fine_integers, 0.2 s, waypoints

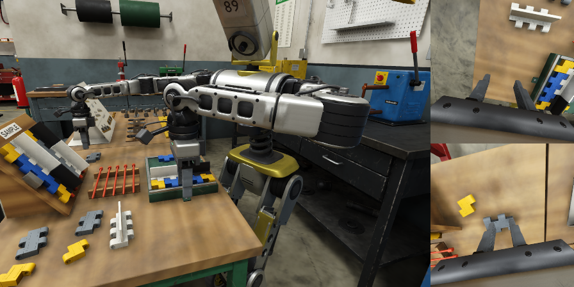R 475 -499 64, 0 0 -100, -39 -92 0, 29. L 426 136 131, 0 0 -100, -42 -91 0, 52. Base. Camera 706 540 412, -64 -69 -34, -74 67 2
47524,-49947,6416,-30768,6181,44,2946,42626,13565,13098,-30674,6673,0,5151,0,0,0

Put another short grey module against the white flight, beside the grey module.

47743,-49913,5316,-30774,6177,23,2946,42602,13572,13111,-30674,6673,-3,5151,8,0,0
